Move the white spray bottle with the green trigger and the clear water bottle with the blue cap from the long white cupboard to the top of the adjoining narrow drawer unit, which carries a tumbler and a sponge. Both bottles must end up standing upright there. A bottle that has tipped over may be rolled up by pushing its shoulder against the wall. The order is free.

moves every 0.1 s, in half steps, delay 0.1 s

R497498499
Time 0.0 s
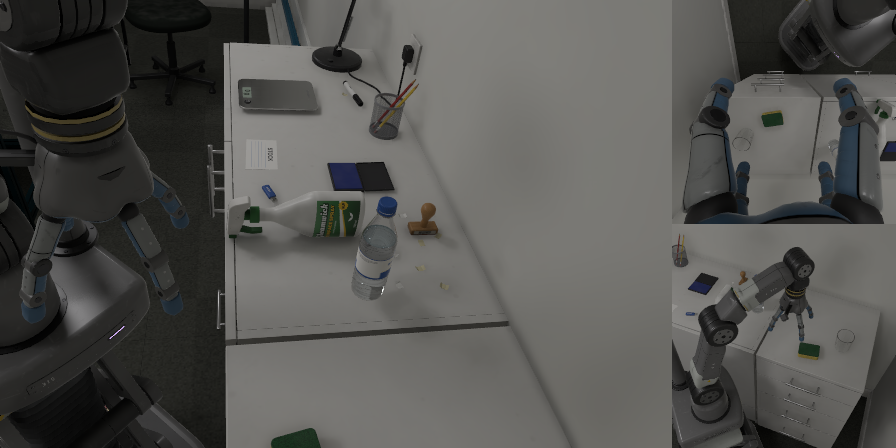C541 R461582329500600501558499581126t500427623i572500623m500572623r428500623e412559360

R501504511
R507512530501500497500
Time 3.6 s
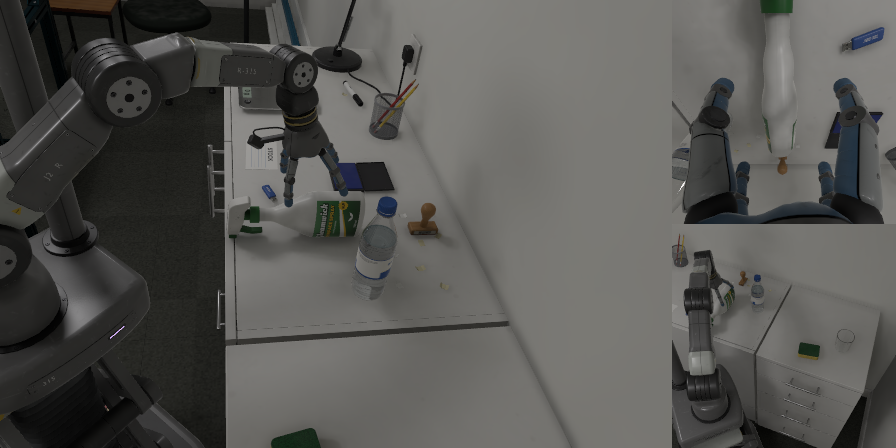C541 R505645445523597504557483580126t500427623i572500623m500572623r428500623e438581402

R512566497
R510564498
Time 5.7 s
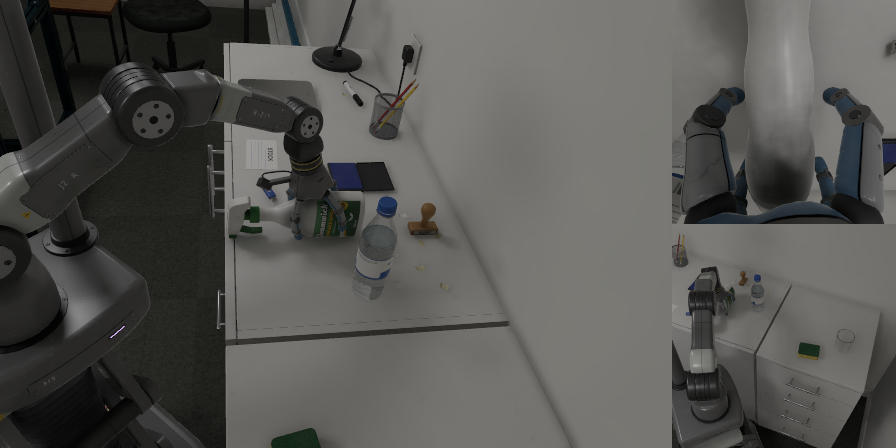C541 R509666445523597504557484581106t500440623i559500623m500559623r441500623e444589405

Rt500505500i488500500m500488500r512500500
Rt500505500i488500500m500488500r512500500
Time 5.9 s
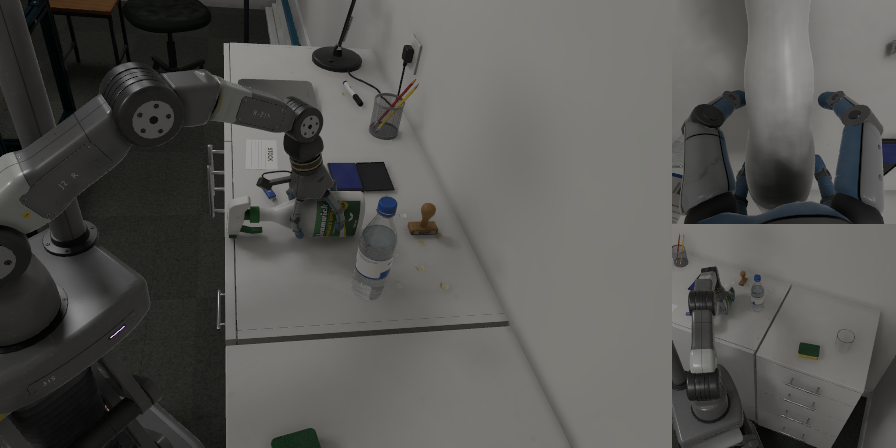C541 R509666445523597504557484581096t500444623i553500623m500553623r447500623e444589405

Rt500507500i488500500m500488500r499500500
R497498499t500508500i488500500m500492500
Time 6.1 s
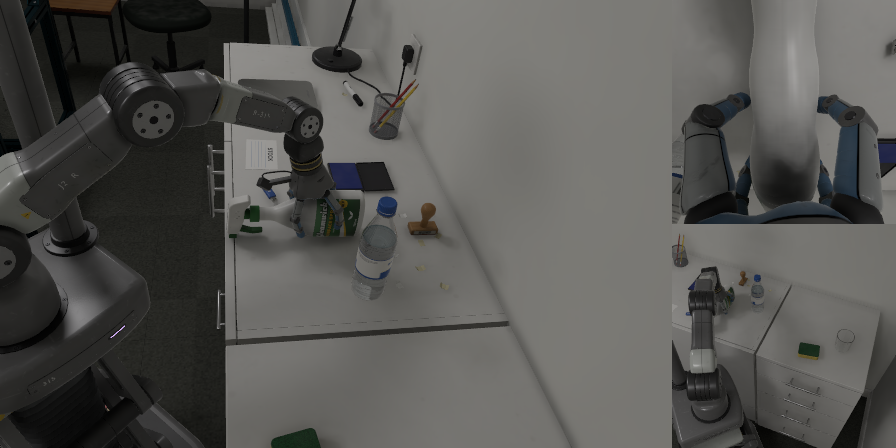C541 R509666445523597504557484581087t500447623i546500623m500547623r452500623e444589405

Rt500509500i488500500m500501500r496500500
Rt500509500i488500500
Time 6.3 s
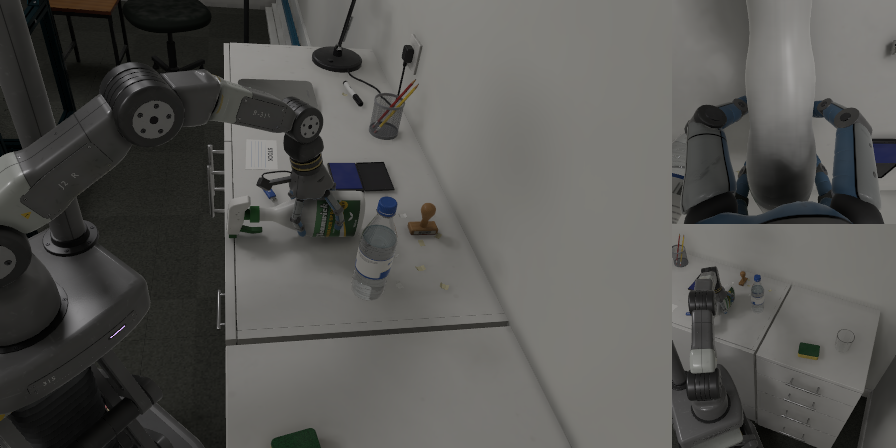C541 R509666445523597504557484581079t500452623i540500623m500544623r448500623e444589405

Rt500509500i501500500
Rt500506499i489500497m500486498r513500499
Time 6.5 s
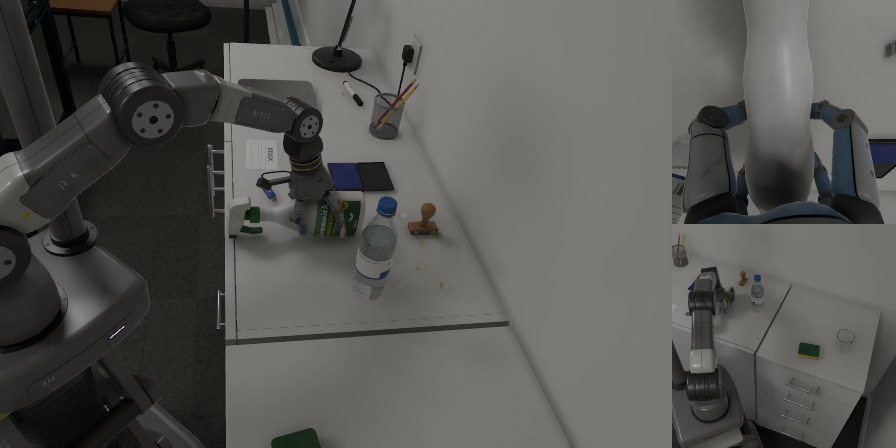C541 R509666445523597504557484581078t500455623i538500624m500546623r447500623e444589405

Rt500519496i470500489m500467492r533500495
Rt500531490i455500476m500453480r548500485
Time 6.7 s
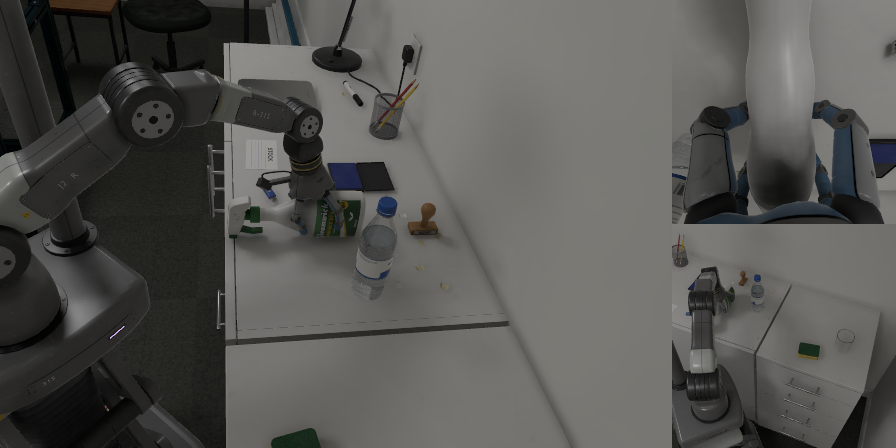C541 R509666445523597504557484581074t500456623i538500623m500543623r450500623e444589405

Rt500533488i454500474m500455479r549500483
Rr548500483
Rm500456480
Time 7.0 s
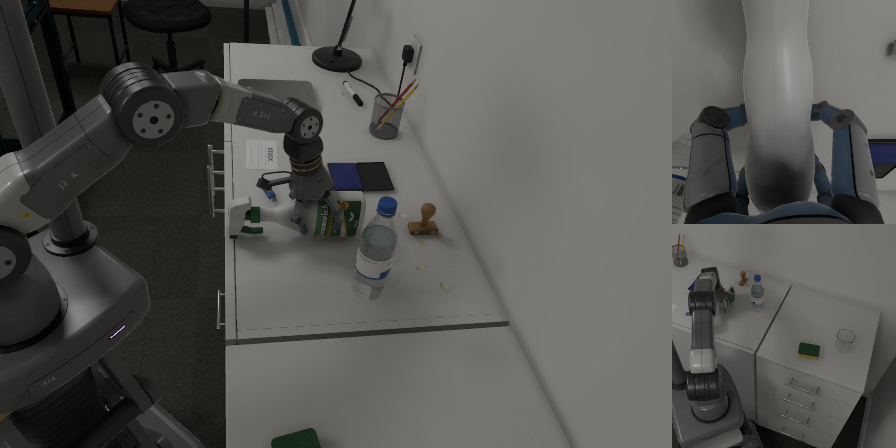C541 R509667445523597504557484581070t500458623i536500623m500541623r452500623e444589405

Rt500532489i456500475
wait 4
R497494499
hold
hold
R497472497i456499475m501456480r547499483
R497448497i456499475m501456480r547499483
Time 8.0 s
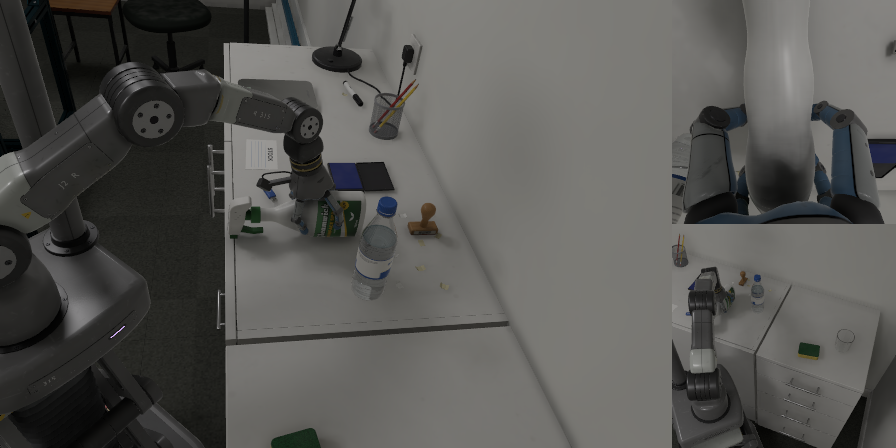C541 R509667445523597504557484581070t500458623i536500623m500541623r452500623e444589405

R497428499i456499475m501456480r547498483
R496420500i456499475m502456480r547498483
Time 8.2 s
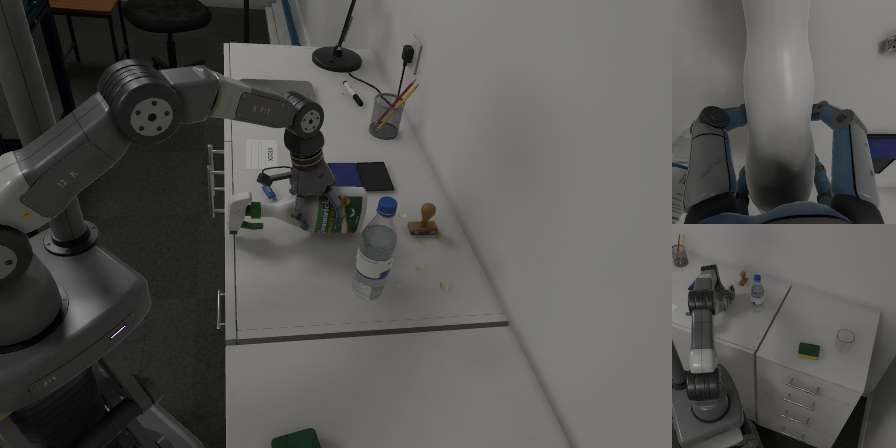C541 R509662445523597504557484581070t500458623i536500623m500541623r452500623e443587404

R496428500i456499475m502456480r547498483
R495444498i456498475m502456480r547498483
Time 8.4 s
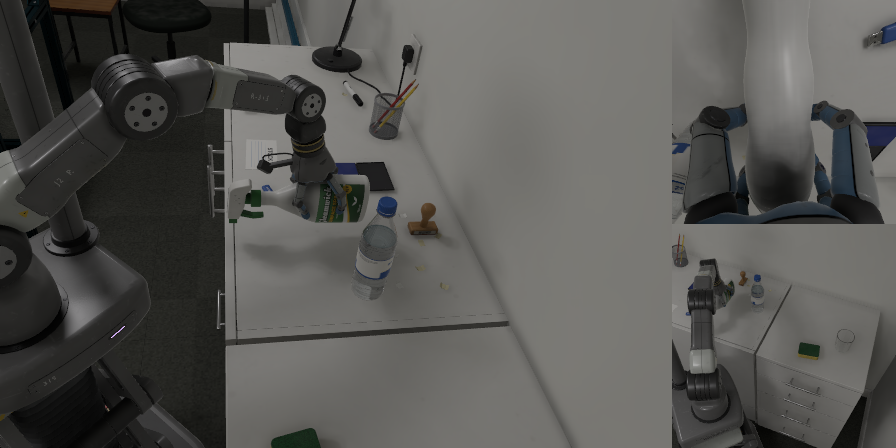C541 R509654445523597504557484581070t500458623i536500623m500541623r452500623e442585403

R497466497i456498475m502456480r547498483
R497484499i456498475m502456480r547498483
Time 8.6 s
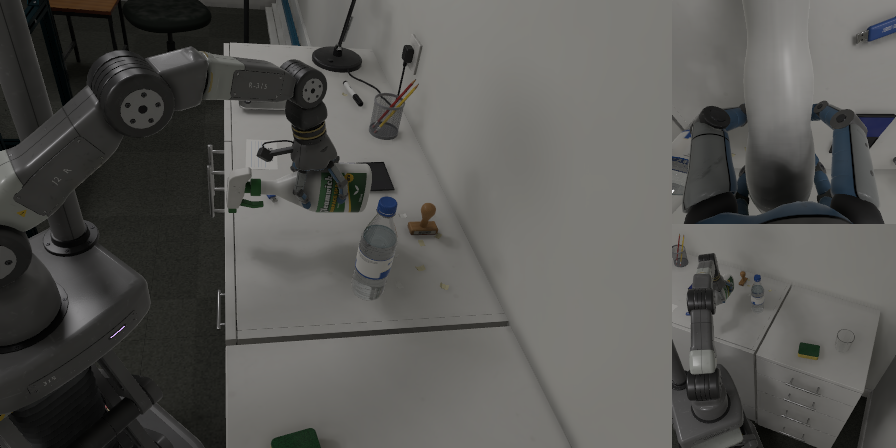C541 R509648445522597504556484581070t500458623i536500623m500541623r452500623e441584403

Ri456498476m502456480r547498483
Ri456498476m502456480r547498483
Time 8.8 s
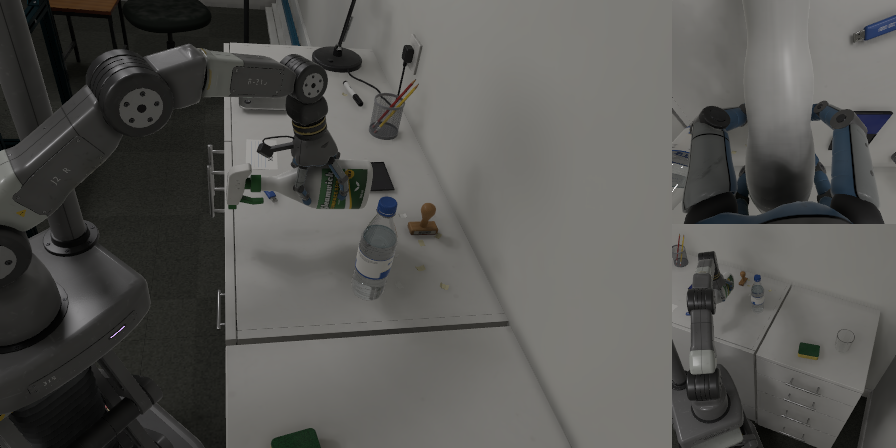C541 R509647445522597504556484581070t500458623i536500623m500541623r452500623e441584403

Ri456498476m502456480r547498483
Ri456498475m502456480r547497483
R497494497i456498475m502456480r547497483
Ri456498476m503456480r547497483
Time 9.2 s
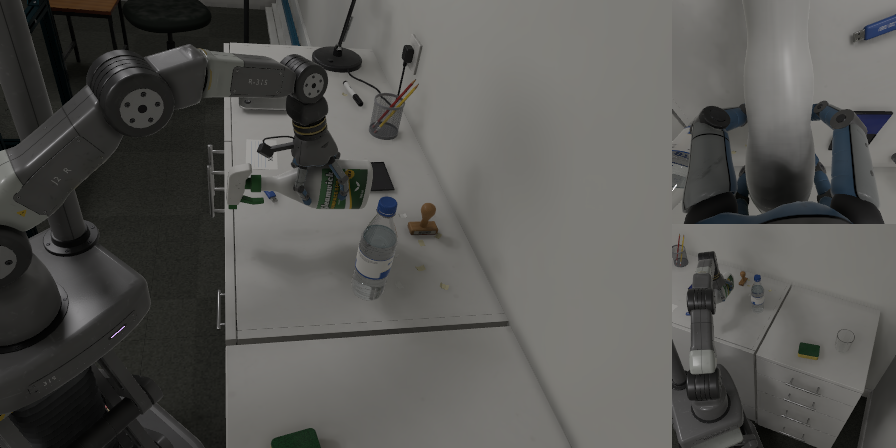C541 R509647445522597504556484581070t500458623i536500623m500541623r452500623e441584403

Ri456498476m503456480r547497483
Ri456498475m503456480r547497483
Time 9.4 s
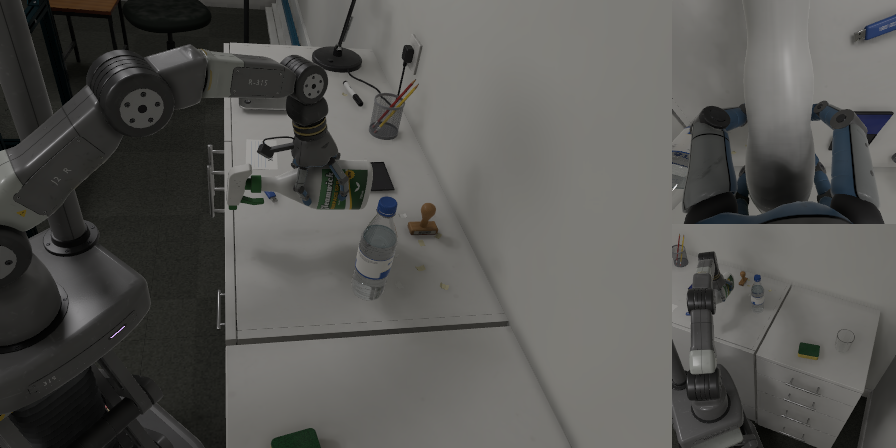C541 R509648445523597504557484581070t500458623i536500623m500541623r452500623e441584403

Ri456497475m503456480r547497483
Ri456497475m503456480r547497483
R491492491498498501500i456497475m503456480r547497483
R484492479491492504500i456497475m503456480r547497483
R475492465484486508500i456497475m503456480r547497483
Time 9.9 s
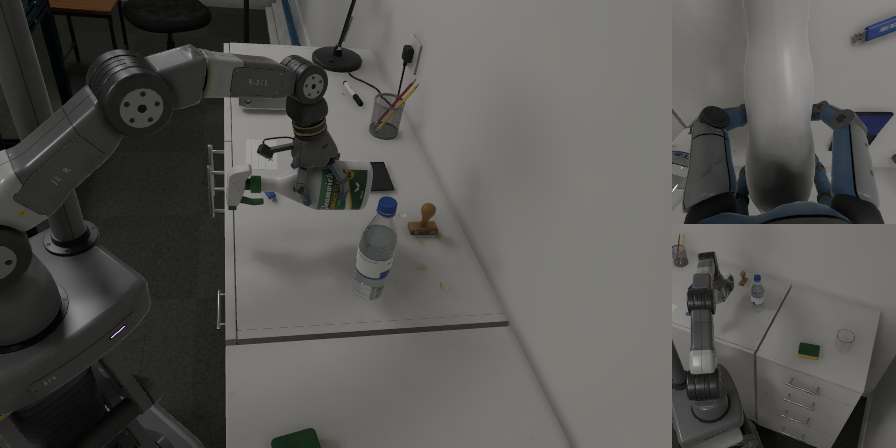C541 R509648444522597504556484581070t500458623i536500623m500541623r452500623e441584402

R471490456480480509500i456497475m503457480r547497483
R470490450476478511500i456497475m503457480r546497483
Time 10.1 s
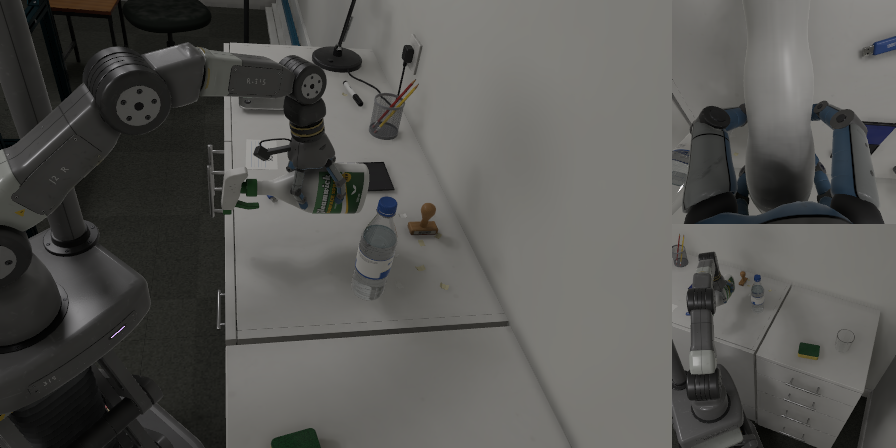C541 R506648441519598499552491585070t500458623i536500623m500541623r452500623e440583402

R471492447475478512500i456497475m503457481r546497483
R473492446473476513500i456497476m503457481r546497484
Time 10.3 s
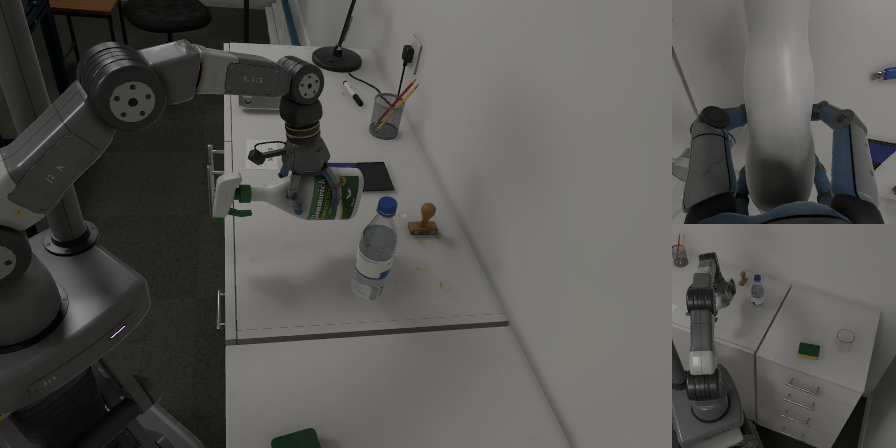C541 R503647435516598492545500590070t500458623i536500623m500541623r452500623e439581401

R477492449473476513500i456497476m503457481r546496484
R479492450475478512500i456497476m503457481r546496484
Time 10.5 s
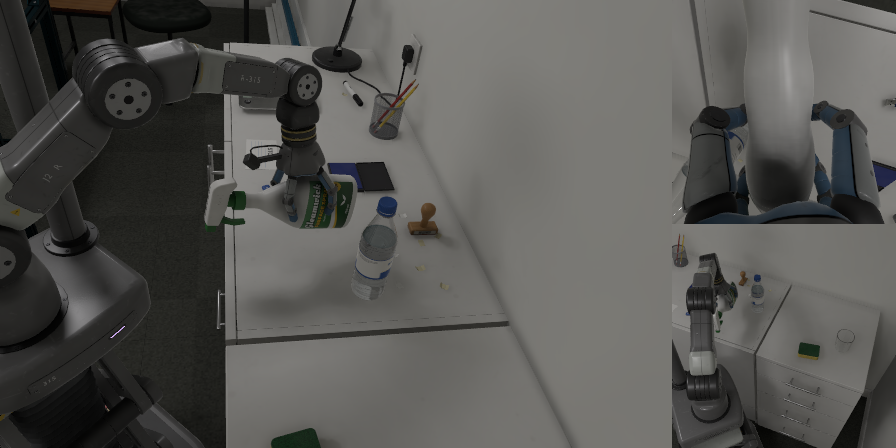C541 R501647429512598483536511593070t500458623i536500623m500541623r452500623e438580400

R481492449475478512500i456497476m503457481r546496484
R483492448474476514500i456497476m503457481r546496484
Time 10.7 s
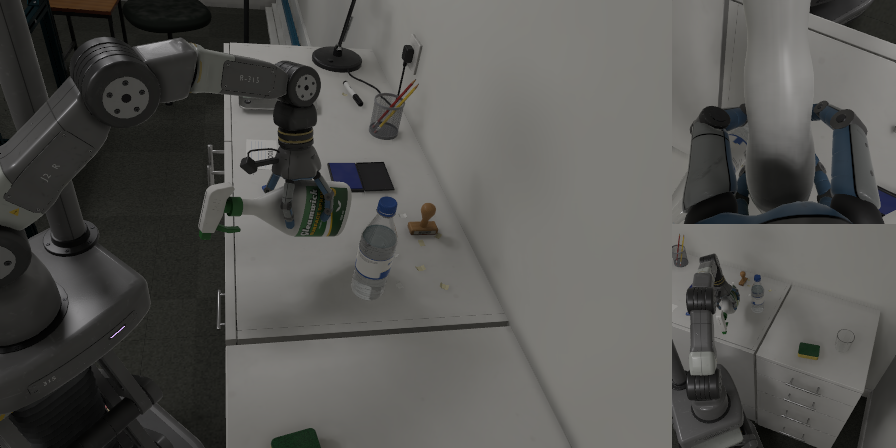C541 R499647423510596475527522594070t500458623i536500623m500541623r452500623e438579399

R488492450474476514500i456497476m504457481r546496484
R491492451475476512500i456497476m504457481r546496484
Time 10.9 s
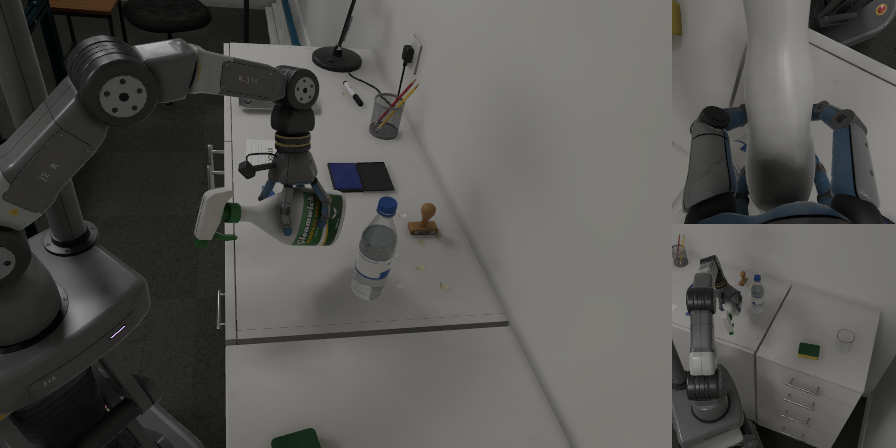C541 R497647417507594466516532593070t500458623i536500623m500541623r452500623e438578399

R493492451475476512500i456497476m504457481r546496484
R495492452475478512500i456497475m504457481r546496484
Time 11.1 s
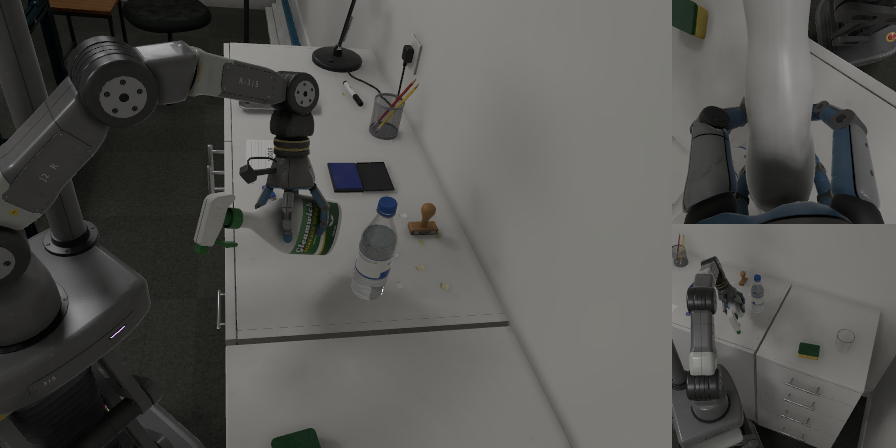C541 R497647412507590458506542591070t500458623i536500623m500541623r452500623e438578399

R498494453475478512500i456497475m504457481r546496484
R501494453474476510500i456497475m504457481r546496484
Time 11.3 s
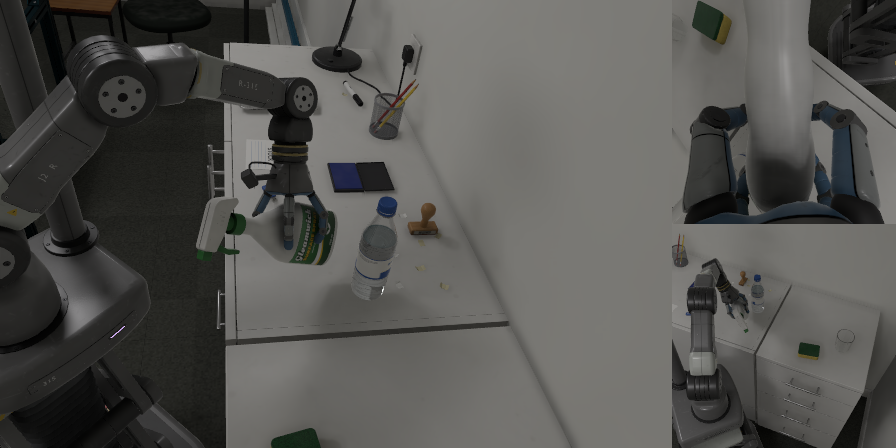C541 R496647406506586450496550586070t500458623i536500623m500541623r452500623e438578398

R503492454474476510500i456497475m504457481r545496484
R508492455475476512500i456497475m504457481r545496484
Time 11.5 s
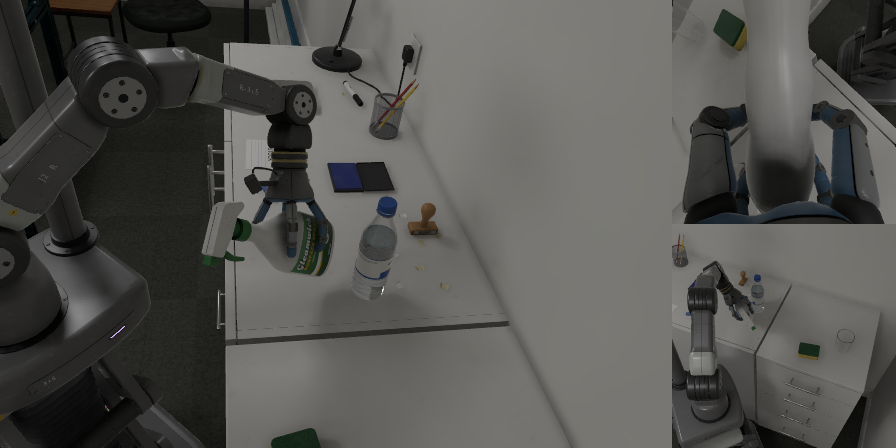C541 R497647400508581442486558580070t500458623i536500623m500541623r452500623e438578398

R510494454475476512500i456497476m504457482r545496484
R512494455475478512500i456496476m504457482r545496484
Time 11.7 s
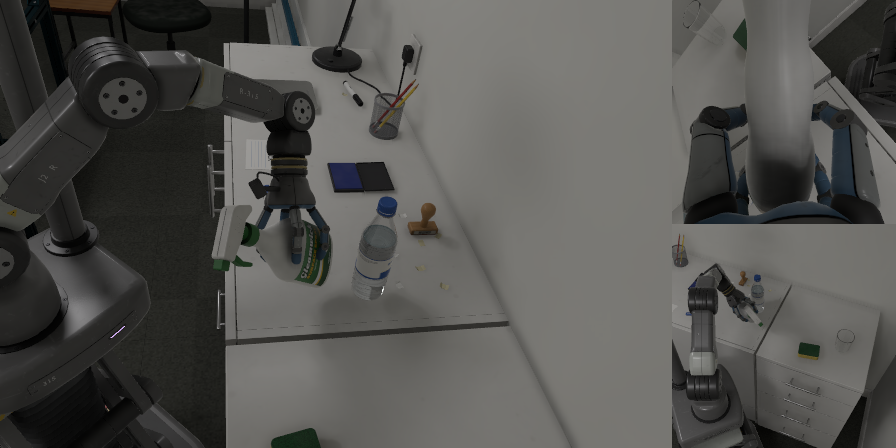C541 R498646395510576435476565572070t500458623i536500623m500541623r452500623e439578398

R515492456475478512500i456496476m504457482r545496484
R518492457475476512500i456496475m504457481r545496484
